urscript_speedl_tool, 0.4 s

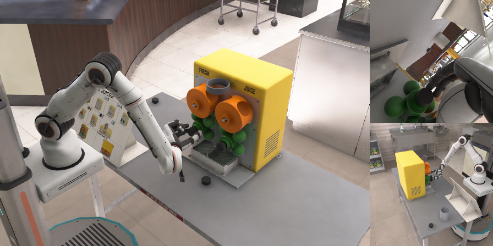R 20 947 1344, 69 1 72, -71 22 67, 60, tips 21 27 176, 34 111 179, 9 106 178, -14 57 93, -30 55 83. Base. Camera 1135, -1 56 83, 100 1 0

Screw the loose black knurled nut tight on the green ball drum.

speedl(in_tool([-0.026, -0.083, 0.000, 0.00, 0.00, 0.00]), a=5)
rq_move(150)
set_thumb([0.000, 0.000, 0.000])
set_index([0.000, -0.010, -0.001])
set_middle([0.000, 0.000, 0.000])
set_ring([0.000, 0.000, 0.000])
set_little([-0.001, 0.001, 0.003])
set_base([0.000, 0.000, 0.000])
